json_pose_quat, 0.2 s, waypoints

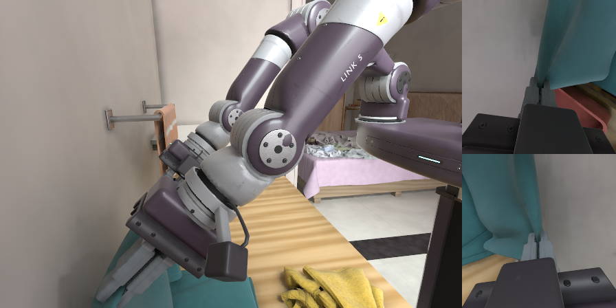R 686 32 1004, 70 25 -67, 69 1 73, 7. L 687 238 1006, 74 6 -67, -67 -1 -74, 8. Base. Camera 592 472 1212, -13 -96 -26, -99 14 -3
{"right": {"position": [0.686, 0.032, 1.004], "rotation": [0.196, 0.607, 0.682, 0.358], "gripper": 0.007}, "left": {"position": [0.687, 0.238, 1.006], "rotation": [0.305, -0.656, 0.635, -0.270], "gripper": 0.008}, "base": [0.000, 0.000, 0.000]}

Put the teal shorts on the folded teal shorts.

{"right": {"position": [0.673, 0.032, 0.993], "rotation": [0.192, 0.610, 0.683, 0.353], "gripper": 0.006}, "left": {"position": [0.675, 0.238, 0.993], "rotation": [0.303, -0.658, 0.635, -0.268], "gripper": 0.006}}
